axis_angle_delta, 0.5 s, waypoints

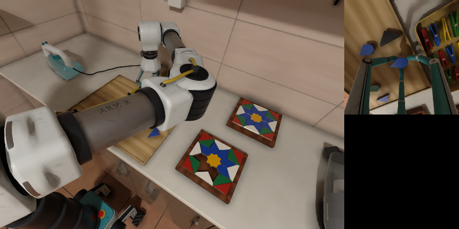R 610 -52 46, 0 0 -100, 52 -85 0, 34, tips 0 -23 200, 21 12 200, -21 12 200. Base. Camera 144 -430 598, 56 31 -76, 54 -84 5

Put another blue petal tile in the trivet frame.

position: -4.6 -10.3 2.5; rotation: 0.01 0.03 -1.00 17.6; gripper: 2.1; thumb: 0.0 0.6 -0.2; index: -0.7 -0.4 -0.2; middle: 0.8 -0.5 -0.2
base: 0.0 0.0 0.0
